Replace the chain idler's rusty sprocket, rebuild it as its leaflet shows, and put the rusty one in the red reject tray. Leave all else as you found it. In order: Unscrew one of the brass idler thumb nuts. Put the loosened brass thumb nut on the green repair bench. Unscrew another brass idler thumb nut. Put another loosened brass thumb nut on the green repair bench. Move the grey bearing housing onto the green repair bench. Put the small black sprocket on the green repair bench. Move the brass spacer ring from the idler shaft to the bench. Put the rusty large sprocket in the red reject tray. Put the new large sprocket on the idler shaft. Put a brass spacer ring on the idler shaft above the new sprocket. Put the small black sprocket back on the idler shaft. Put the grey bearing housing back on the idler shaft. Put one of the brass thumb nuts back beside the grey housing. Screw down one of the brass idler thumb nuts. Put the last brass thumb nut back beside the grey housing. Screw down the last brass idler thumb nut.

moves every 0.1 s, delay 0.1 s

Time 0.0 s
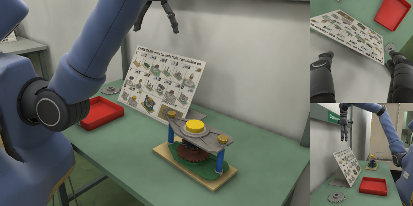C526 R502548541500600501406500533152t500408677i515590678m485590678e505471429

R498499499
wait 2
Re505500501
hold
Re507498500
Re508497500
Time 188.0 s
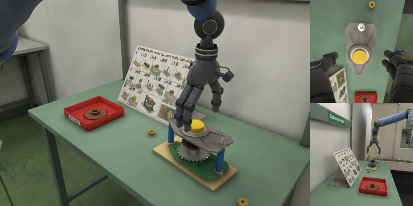C526 R535591420499600501426500433129t500422676i515574678m485574678e486467329

R501495500
R500499500
hold
R498498500500500499500
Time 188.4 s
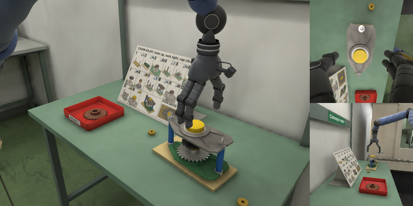C526 R536589419499600501426500433128t500424676i515574678m485574678e484465329

hold
hold
hold
R501491498500499500500t500506500i500495500m500495500
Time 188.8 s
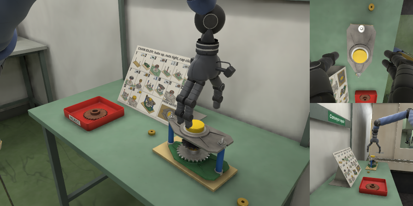C526 R536589419500600501426501433128t500424676i515574678m485574678e484465328

R503484494500497500500t500514500i500488500m500487500
R508486486500494500500i500488500e495497497
R513494477500491500500i500488500m500487500
R518500468500488500500t500504500i500488500m500487500
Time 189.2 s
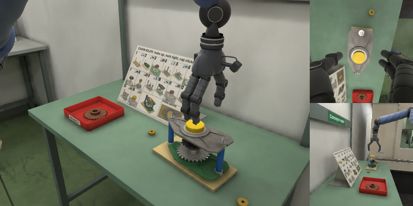C526 R538584415500600501431500428104t500436676i515563678m485563678e481463327

R522503463499486500500t500503500i500488500m500487500
R523505461499485500500t500506500i500488500m500488500
R524504460500485499500t500508500i500488500m500488500
R525504459500485499500t500509500i500488500m500488500
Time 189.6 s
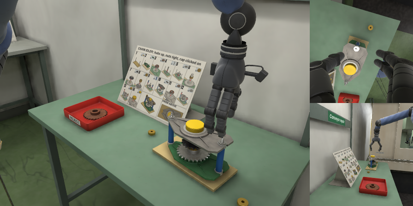C526 R549586399499600500448500415085t500441676i515549678m485548678e477461324

R524506461500485499500t500509500i500488500m500488500
R521514465499486499500t500512500i500489500m500495500
R517524471499488499500t500512500i500495500m500495500e511513499
R511534482500492499500t500512500i500496500m500496500
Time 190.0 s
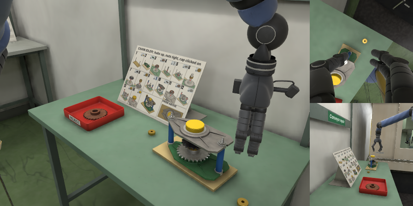C526 R559592382499600500468500405060t500454676i515535678m485537678e475460323

R506540492500496499500t500502500m500497500
R501542499t500510498i500489498m500490498
R498541502t500502500i500499500m500499500
R497539501t500513497i500492498m500492498e520525501
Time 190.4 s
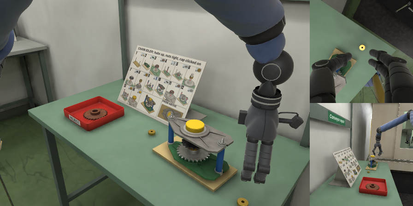C526 R562610378499600501473500404043t500464676i515529677m485530677e481468321

R498536500t500501501i500505501m500504501e518524501
R499528500i500504501e515520502
R498519500t500496502e512514503
R498508500e508509502
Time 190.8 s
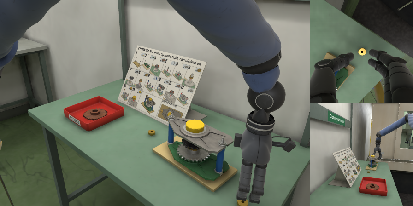C526 R561624378499600500473500404042t500467676i515532678m485532678e487477321

R499501501
hold
hold
hold
R499509501
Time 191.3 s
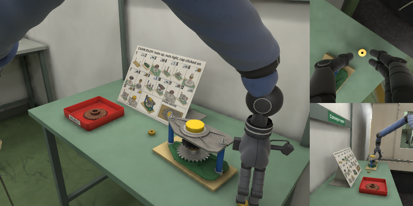C526 R561626378500600500473500404044t500466677i515532678m485533678e488478321

R499519501
R499522501
R498519501
R498511500
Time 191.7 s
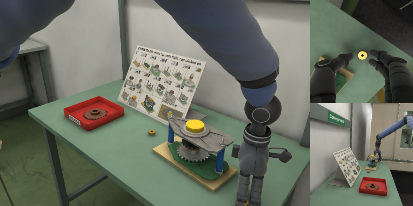C526 R561633378499600500473500404044t500466677i515533678m485533678e491481322

hold
hold
R499501501
Rt500504500i500497500m500497500
Rt500512500i500489500m500489500
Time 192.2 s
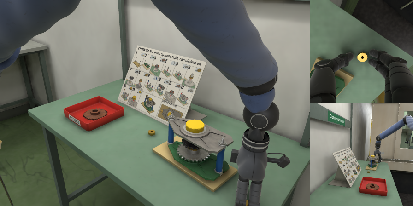C526 R561635378500600500473500404044t500466677i515532678m485533678e492483322

hold
Rt500512500i500489500m500489500
Rt500505500i500497500m500497500
Rt500507498i500496499m500495499
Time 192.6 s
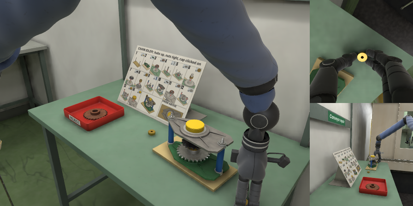C526 R561635378500600501473501404022t500477677i515521678m485522678e492483322

Rt500514494i500491496m500490496
R498500500t500519492i500487495m500486495
R498491500t500517493e502501502
R499479501499499500500t500517493i500486495m500486495e497495500
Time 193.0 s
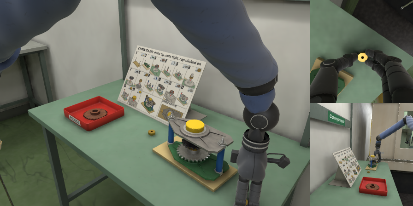C526 R561635378500600501473500404018t500480676i515520677m485521677e491483322

R498463503500498500500
R496452505500496500500
R495447507500493500500
R495446510500490500500e487475507
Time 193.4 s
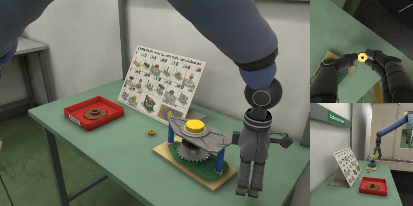C526 R560619379500600500477500403018t500480676i515520677m485521677e486475321

R495447511500488501500e488476509
R494451512500486501500e489476511
R494462514500485501500e493480513
R494474516500484500500e498486514
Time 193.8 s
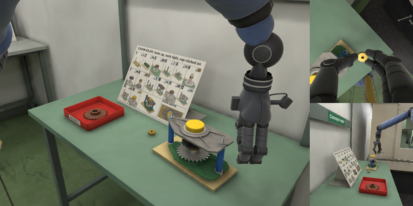C526 R558597384500600500496500400018t500480676i515520677m485521677e478462323

R494486517500483500500e503492513
R493493517500483501500e505495512
R493496516500483501500
R493496516500483500500
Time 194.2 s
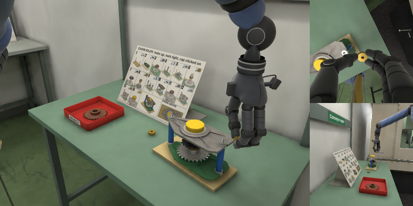C526 R555592391500600500522500402018t500480676i515520677m485520677e476457328

R493494516500484500500
R493494516501483500500
R493495516501483500500
R493496516500483500500
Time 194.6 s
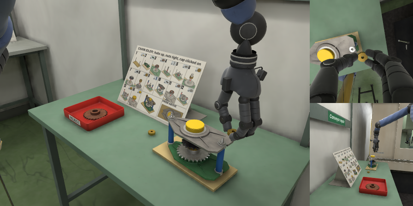C526 R553590398500600500546500411018t500480676i515520677m485520677e476453333

R493496515500484500500
R493496514501485500500
R494501512501488500500
R495509508500491500500e512508506
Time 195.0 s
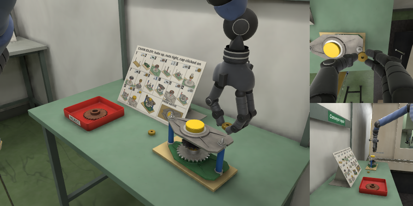C526 R551590404500600500565500424018t500480676i515520677m485520677e476450337

R497515504500495500500e514512504
R499516502e514512503
R499509501e510508502
Re506505502
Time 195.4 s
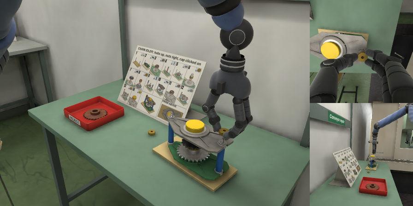C526 R550596406499600500570500429018t500480676i515520677m485520677e480453338

hold
hold
hold
hold
R500499500
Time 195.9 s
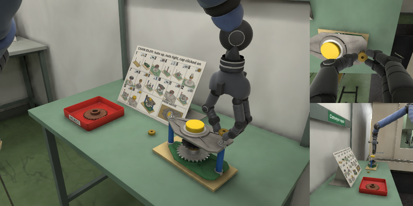C526 R550596406500600500570500429018t500480676i515520677m485520677e480453338

R500500500
R499501501
R499502501
R499503501
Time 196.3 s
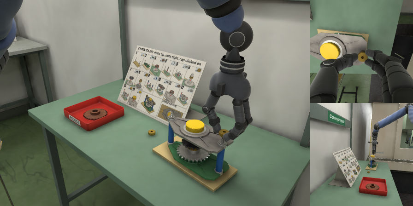C526 R550597406500600500570500429018t500480676i515520677m485520677e480454338

R499504500
R498504500
R499498500
hold
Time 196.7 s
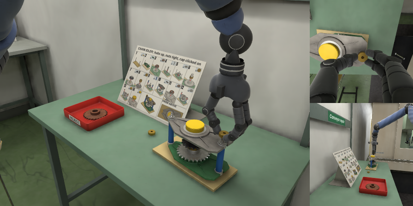C526 R550598406500600500570500429018t500480675i515520677m485520677e481454338

hold
R498499500
hold
hold
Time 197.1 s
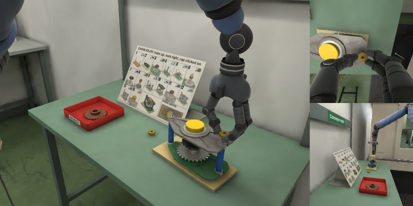C526 R550598406500600500570500429018t500480675i515520677m485520677e481454338

hold
R498499499
R497499498
R497500499
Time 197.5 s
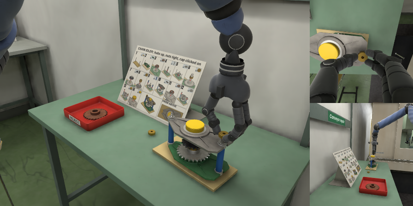C526 R550598406500600500570500429018t500480675i515520677m485520677e481454338

R497501500
R498503501
R498504500
R498504500
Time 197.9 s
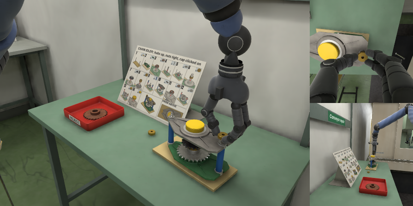C526 R549600406500600500570500429018t500480675i515520677m485520677e481455338

R498503500
R498502500
R498498500
hold
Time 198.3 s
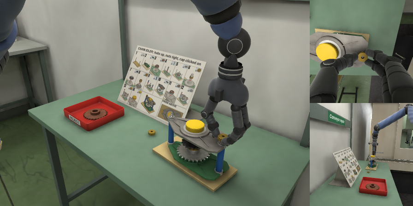C526 R550601406500600500570500429018t500480675i515520677m485520677e482455338

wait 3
Rt500516494
R498499500500501500500t500517493i500485494m500485495
R498499500500506500500
R498499500500514500500
